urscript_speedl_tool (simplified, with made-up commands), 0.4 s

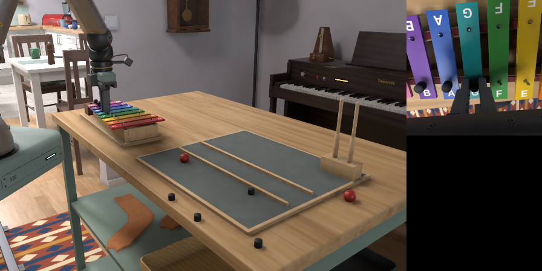R -320 307 1177, 0 100 0, 56 0 -83, 13. Base. Camera 1186, 0 32 95, 100 0 0

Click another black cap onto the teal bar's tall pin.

speedl(in_tool([-0.004, 0.001, 0.000, 0.00, 0.00, 0.00]), a=5)
rq_move(190)
set_base([0.000, 0.000, 0.000])
